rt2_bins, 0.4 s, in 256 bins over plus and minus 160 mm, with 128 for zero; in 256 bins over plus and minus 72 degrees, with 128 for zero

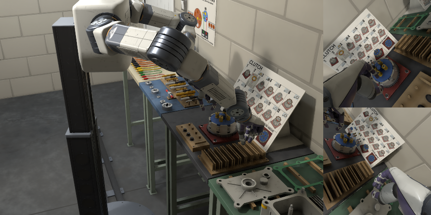R 566 -297 1022, 0 0 -100, 71 70 0, 10, tips 15 34 124, 23 59 125, 6 59 126, -10 40 66, -21 39 59. L 461 23 989, 0 -1 -100, -100 -5 0, 12, tips 15 -28 124, 15 -66 125, 7 -43 74, -10 -40 66, -22 -39 59. Base. Camera 291 -1412 1746, -2 89 -46, 100 1 -2

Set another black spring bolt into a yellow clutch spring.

0 128 128 128 128 128 128 228 128 128 128 128 128 128 128 128 128 128 128 128 128 128 128 68 115 91 128 128 151 224 128 128 128 128 128 128 128 128 128 128 128 128 128 128 128 128 128 128
